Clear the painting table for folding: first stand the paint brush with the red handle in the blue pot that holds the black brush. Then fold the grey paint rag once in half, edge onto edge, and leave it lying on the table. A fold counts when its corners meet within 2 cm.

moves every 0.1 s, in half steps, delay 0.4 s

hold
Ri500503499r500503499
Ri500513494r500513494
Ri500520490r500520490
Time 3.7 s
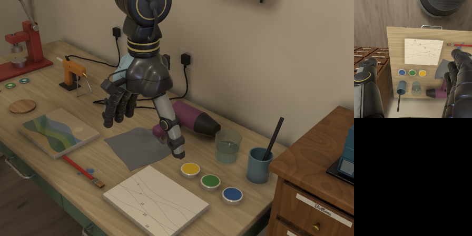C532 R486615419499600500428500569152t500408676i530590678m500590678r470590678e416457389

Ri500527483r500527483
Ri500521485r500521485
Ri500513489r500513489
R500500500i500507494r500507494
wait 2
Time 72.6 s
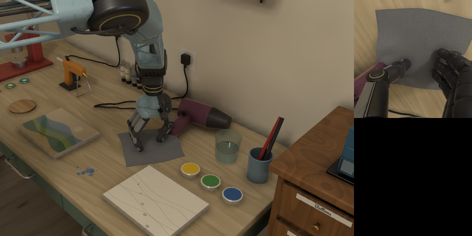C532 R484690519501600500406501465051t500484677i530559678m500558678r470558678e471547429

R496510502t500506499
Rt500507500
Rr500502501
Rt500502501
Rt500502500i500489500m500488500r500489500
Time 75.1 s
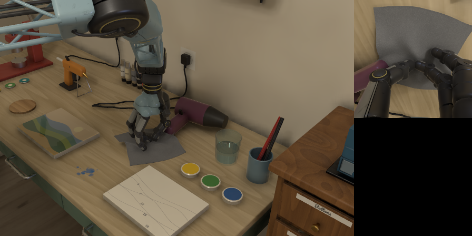C532 R482690520499600498412498453000t500493673i530545680m500511675r470544678e471549431

Rt500508497i500490500
Rt500509497i500489500
Rt500510497
Rt500511496i500490500
Rt500506497i500490500
Rt500503498i500490500
Rt500502498i500490500
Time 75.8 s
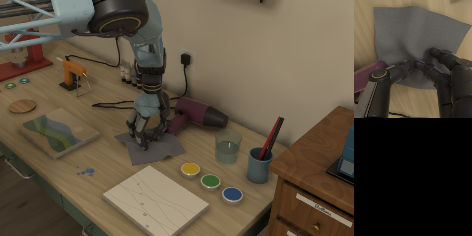C532 R482690520499600498412498453000t500492674i530541680m500510675r470544678e471549431

Ri500490500
Rt500505496i500490500
Rt500507495i500490500
Rt500509495i500490500
Rt500510496i500491500
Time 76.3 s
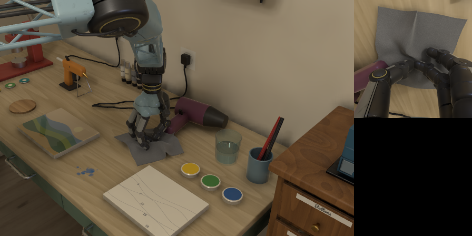C532 R482690520499600498412498453000t500491674i530536680m500510676r470544678e471549431

Rt500511496i500491500
Rt500512496i500491499
Rt500512496i500491499
Rt500512496i500491499
Ri500491499
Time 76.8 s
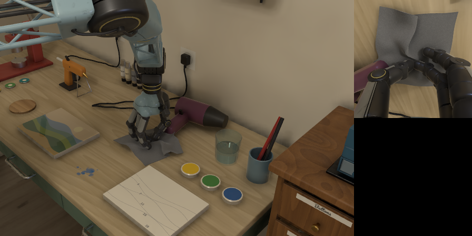C532 R482690520500600498412499453000t500491673i530528680m500510675r470544678e471549431

Rt500505497i500491499
Rt500502498
Rt500501498i500492499
Rt500503497
Rt500505495
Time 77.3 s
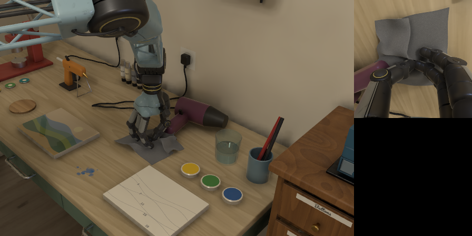C532 R483690520500600499412499453000t500493674i530522679m500511676r470544678e471549431

Rt500508495
Rt500510495
R501508502t500512495
R500506500t500514496
R500506500
Rt500512497
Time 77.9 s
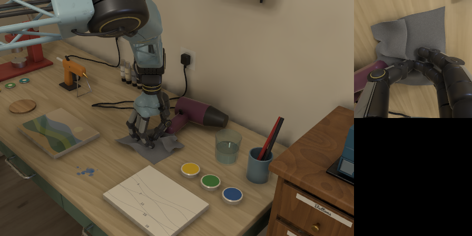C532 R483690520500600499412499453000t500490673i530518679m500509675r470543678e471549430

Rt500505498
Rt500502498
Ri500506499m500507503r500509500
Rt500502498m500509501r500514500
Rt500504497i500514503m500514504r500514500
Rt500505497i500514503m500514504r500514500
Ri500514503m500514504r500512500
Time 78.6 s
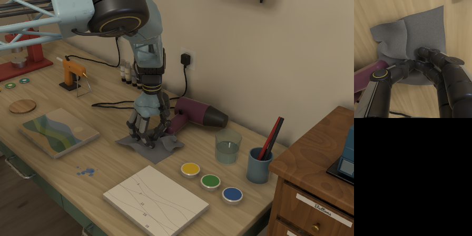C532 R483690520500600499412500453000t500492675i530517679m500510675r470544678e471548430

Rt500502499i500514503m500514503r500509500
Rt500499501i500514502m500514503r500506500
Rt500498501i500514502m500514502
Ri500514501m500514502
Ri500514501m500514502
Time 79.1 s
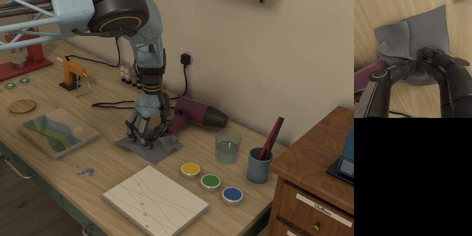C532 R483690520500600499412500453004t500496671i530527679m500523679r470561678e471548430

Rt500499501i500514501m500514502
Rt500498501i500513500m500514501
Rt500497502i500513500m500514501
Rt500496502i500512499m500514501
Rt500495503i500512499m500514501
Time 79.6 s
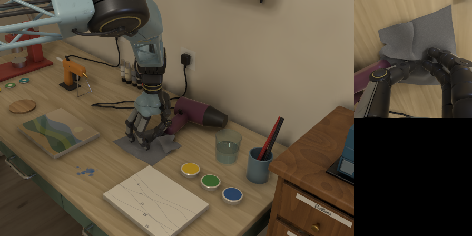C532 R483690520500600499412500453013t500495672i530541680m500532680r470566678e471548430

Rt500495503i500512499m500515501
Ri500510498
Rt500498500m500515500
Rt500501498
Rt500503497m500515500
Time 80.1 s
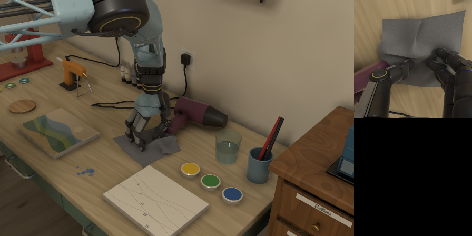C532 R483690520500600499412500453025t500492674i530557680m500540680r470566678e471548430

hold
hold
Rt500501500m500515500
Rt500501501
hold
Rt500499502m500515500
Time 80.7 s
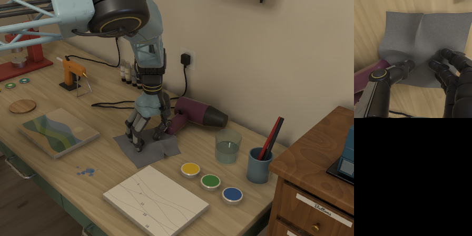C532 R483690520500600500412500453029t500493672i530567678m500546679r470566678e471548430

Rt500496503
Rt500494504
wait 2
R496504500t500475501i500470500m500486499r500470500
Rt500463499m500485498
R498500501t500462498m500486498
R501498502t500468496i500487499r500488499
R501496502t500486498i500492499m500501500r500495499
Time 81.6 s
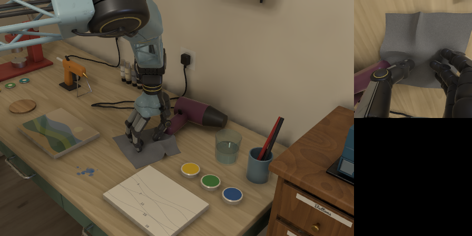C532 R483690520500600500412500453032t500492675i530566678m500548679r470565678e471548430

R500492500t500502501i500498500m500504501r500499500
R500488500t500510503i500501501
R500482500t500511502r500502500
R500474500r500501500
R499468498t500503500i500501500
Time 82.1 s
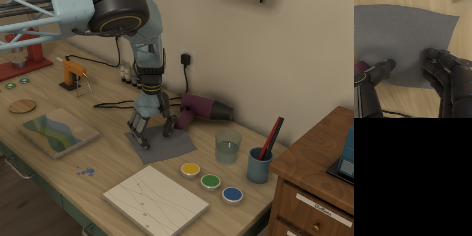C532 R483690520500600500412500453060t500450673i530534677m500533677r470535678e471548430

R494462496
R490456494
R487450491
R485448488
R486454489e496466479
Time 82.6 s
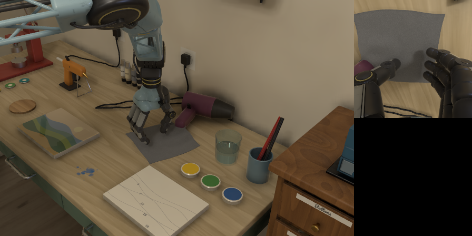C532 R483684520500600500412500453052t500461676i530536678m500536678r470536678e471544429

R487464493e498478483
R494482496
R497494499
hold
hold
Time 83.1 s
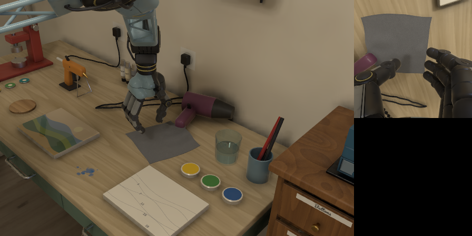C532 R479671518500600500412501453052t500461676i530537678m500536678r470536678e470534424

R510510506
R521522512500498500500
R532536520500496500500
R540542522500496500500
R538548521
R529552517502498499500
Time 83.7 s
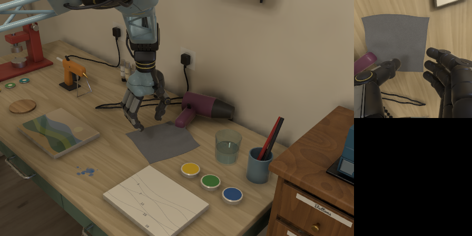C532 R479670518500600500412500453052t500461676i530537678m500536678r470536678e470533424

R519552511
R514546506
R507536505
R502528504
R500518500
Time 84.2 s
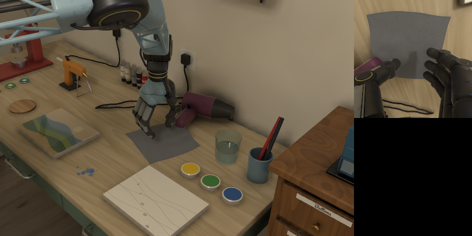C532 R488681523499600500413499450052t500461676i530537678m500536678r470536678e471546429

R500514500
R500510500
hold
hold
R494510496
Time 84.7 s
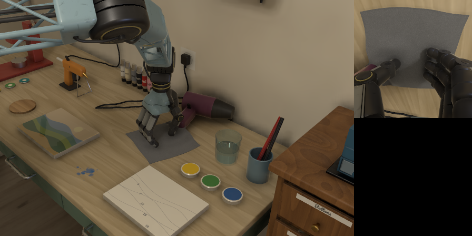C532 R490690524500600500413500450052t500461676i530537678m500536678r470536678e471552431

R486510494t500500501m500501500
R475510490i500500501
R468510489
R463510489t500503500i500503501
R462510488i500504501m500502500
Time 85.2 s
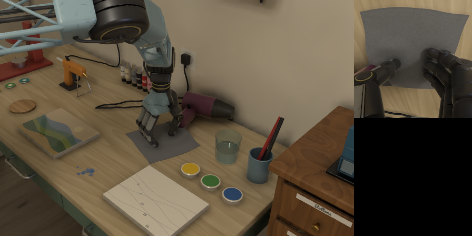C532 R489690524500600500413500450051t500461676i530536678m500536678r470536678e471553432

R462510488t500505499i500505501r500501500
R465510488i500506501m500503500r500502501
R470510490t500505499i500507502m500502501
R475510490t500505499i500508502m500502501
R484508495t500501500m500502501
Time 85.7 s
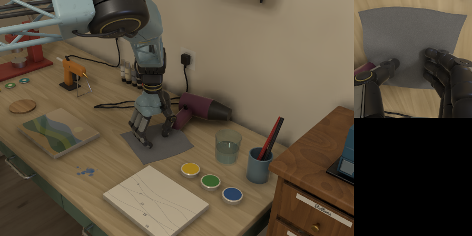C532 R483690522501600500413501450054t500458676i530533677m500536678r470536678e471549431

R491506496i500508502m500503501r500504501
Ri500508502r500504501
R496506497500500500500t500499501i500508502r500504501
Ri500508502r500504501
Rt500498500
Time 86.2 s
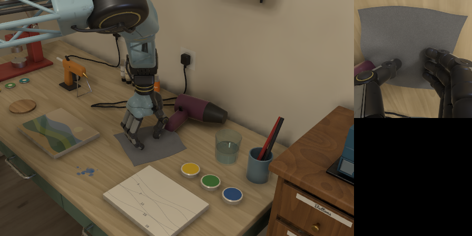C532 R477690520500600500413500450049t500463675i530534677m500536678r470534678e471547431

R496506497i500508501r500505500
R497496499t500498500
R502488499t500498500i500508501
R511488504i500503500m500500499r500502500
R519494506i500496499m500499499r500498500
R514506506t500501500i500494499r500497500
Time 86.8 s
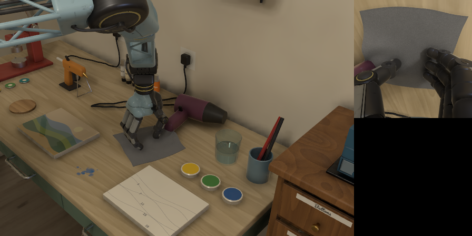C532 R477690520500600500413500450052t500462676i530537678m500537678r470537678e471546431

R505514502m500499500
R500514500i500497500
R500508500
R500506500
Rt500499500
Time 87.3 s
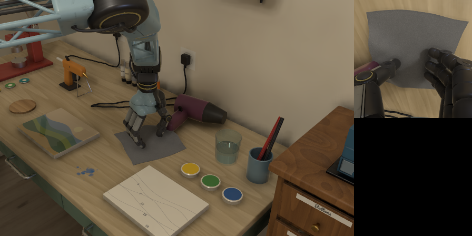C532 R479689521500600500413500450053t500461676i530539678m500537678r470538678e471547431

Ri500498500
Rr500499500
Rt500502500m500499500r500498500
R505506502t500505500i500495500m500496500r500495500
R509506504
R510506506t500505500m500496500r500495500
R509506504t500505500i500495500m500496500r500495500
R507506505t500505500m500496500r500495500
R507506505t500504500i500495500m500496500r500495500
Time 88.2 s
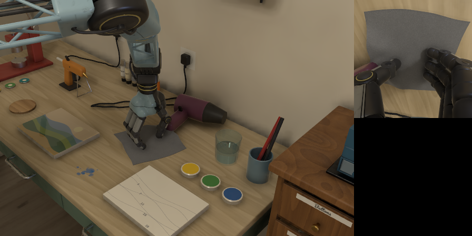C532 R480690521500600500413500450050t500462676i530537678m500536678r470536678e471548431

R506506504t500504500i500496500m500496500r500495500
R506506504t500504500i500496500m500496500r500495500
R508506503t500504500i500496500m500496500r500495500
R509506504t500504500i500496500m500496500r500495500
R509506504t500504501i500496501m500496501r500495500
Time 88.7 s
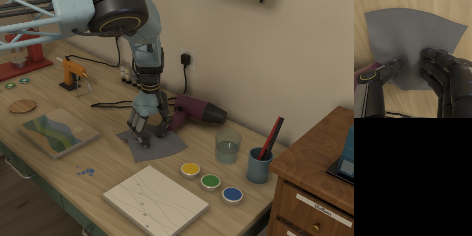C532 R481690522500600500413500450038t500470676i530531678m500531678r470529678e471549432

R506506504t500503501i500496501r500495500
R506506504t500504500i500496500m500496500r500495500
R506506504t500505500i500495500m500495500r500495500
R506506504i500495500m500495500r500495500
Rt500504500i500495500m500496500r500495500
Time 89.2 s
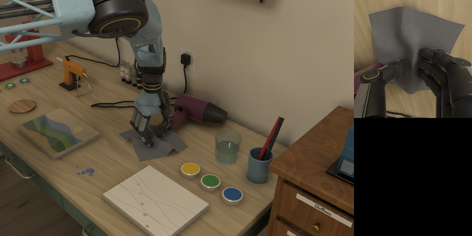C532 R483690523500600500413500450025t500477675i530526678m500525678r470522678e471550432

R503506501t500504500i500495500m500495500r500495500
Rt500504500i500495500r500495500
Rt500504500i500496500m500496500r500495500
Rt500504500i500496500m500496500r500495500
Rt500504500i500496500m500496500r500495500
